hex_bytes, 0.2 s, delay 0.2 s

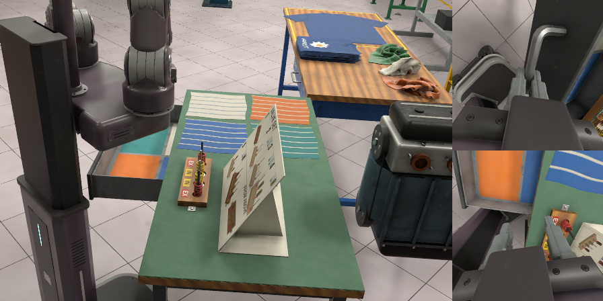R -179 699 1501, 0 100 0, 95 0 30, 52. L -454 992 1721, 58 82 -3, 81 -58 -3, 12. Base. Camera 1732, 3 51 86, 100 -6 0

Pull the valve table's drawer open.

80080080080080080071480B7BE7D2800800800FFF800800800
